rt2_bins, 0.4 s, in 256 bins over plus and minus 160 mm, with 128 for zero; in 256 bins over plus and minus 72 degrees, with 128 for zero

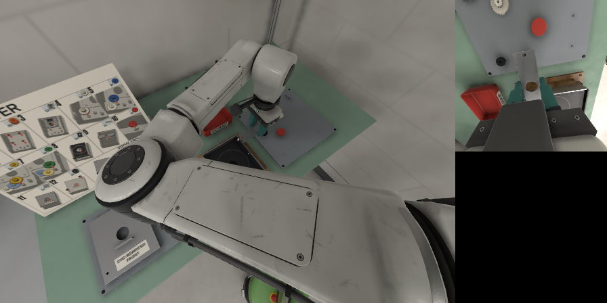R 696 -102 77, 0 0 -100, -100 1 0, 35. Base. Head -34 64. Camera 493 160 542, 36 -25 -90, -57 -82 0

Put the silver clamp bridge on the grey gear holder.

0 150 69 124 128 128 128 179 128 128 128 128 128
